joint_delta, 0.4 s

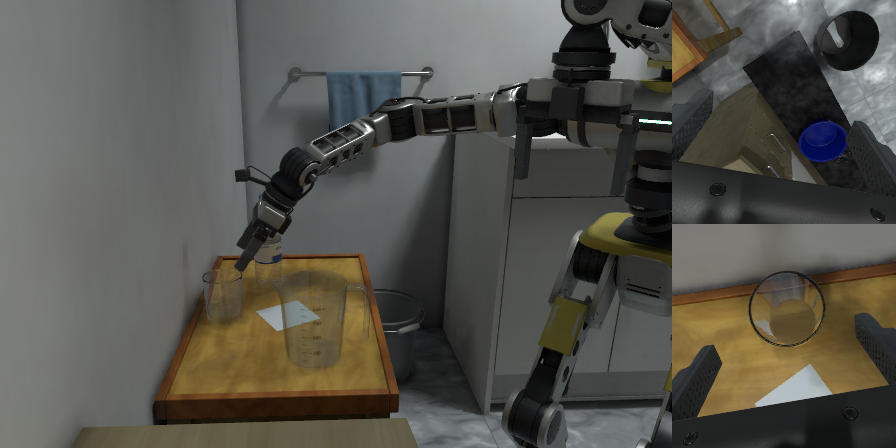R joints 61 75 -73 75 -121 53 51, 507 -605 141, 43 -37 -82, -64 -77 0, 110. L joints 108 8 -82 76 -74 104 -108, 438 -15 378, 0 0 -100, 0 100 0, 110. Torso joints 275. Camera 1140 230 539, -70 -64 -31, -68 74 0

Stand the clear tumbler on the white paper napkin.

R487487496473497475497500
